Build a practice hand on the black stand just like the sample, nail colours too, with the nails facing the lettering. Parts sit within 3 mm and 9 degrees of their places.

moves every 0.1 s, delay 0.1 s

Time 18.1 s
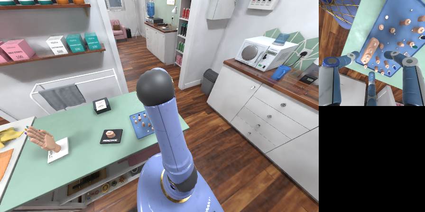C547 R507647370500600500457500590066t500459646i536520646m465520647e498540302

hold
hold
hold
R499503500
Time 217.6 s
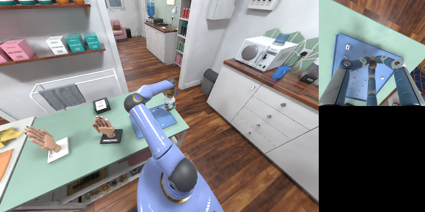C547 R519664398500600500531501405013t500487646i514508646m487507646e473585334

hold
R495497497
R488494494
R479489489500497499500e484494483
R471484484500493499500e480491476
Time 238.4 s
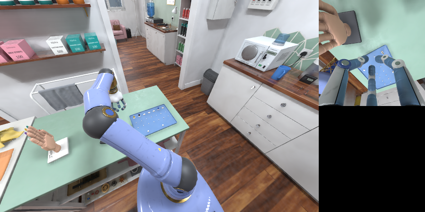C547 R433635372500600500562501578020t500482647i515509647m484509646e458565295

R513523514501534500500e491516508
R514523513501534500500e491517507
R513523514500534500500e492518509
R514524516500534500500
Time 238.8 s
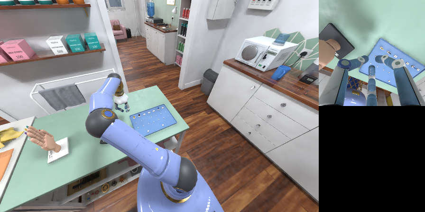C547 R439644378500600500592500539020t500482647i515509647m484509646e455571299

R515529517500532500500
R516534517501528500500
R514534514501518500500
R511529511501509500500
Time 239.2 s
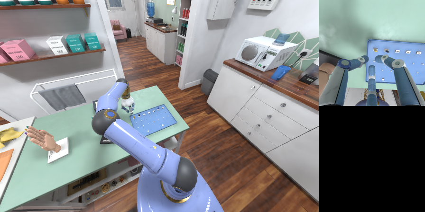C547 R445658385500600500600500497020t500482647i515509647m484509646e453580305

R506521505
R502513502
R500506500
R500502500500500500500
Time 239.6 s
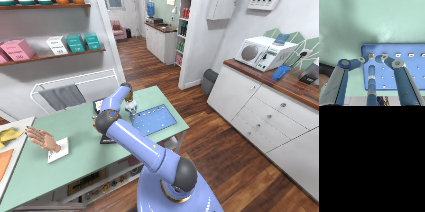C547 R447666388500600500600500492020t500482647i515509647m484509646e452584308

hold
hold
R500503499
R500507499
R499512499e497509501
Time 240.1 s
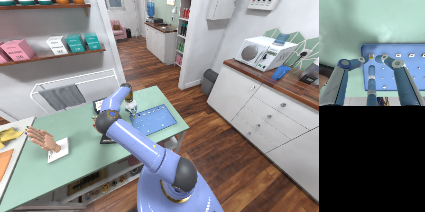C547 R447667387500600500600500492020t500482647i515509647m484509646e452585308

R499515500e497510502
R500514500e498508502
R501509500e498505500
hold
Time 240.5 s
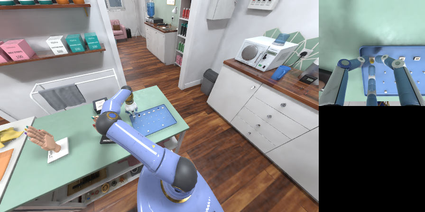C547 R447672387500600500600500492020t500482647i515509647m484509646e451588309

R500501500
hold
Rt500506500i495497500m504498500
hold
Rt500506500i495497500m504498500
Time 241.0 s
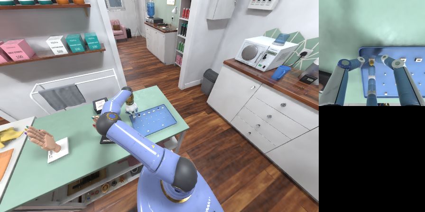C547 R447673387500600500600500492018t500484647i515509647m485509647e451589309

Rt500506500i495497500m504497500
Rt500506500i495497500m504497500
Rt500506500i495497500m504497500
Rt500502499i498499499m501499499
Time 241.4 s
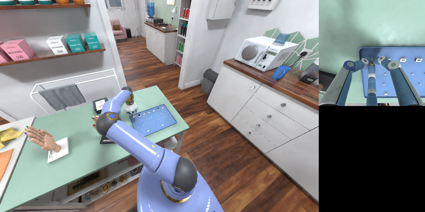C547 R447673387500600500600500492003t500492648i508505647m490506647e451588309

Rt500504497i495497497m505497497
hold
Rt500505498i495497497m506497497
R500497500
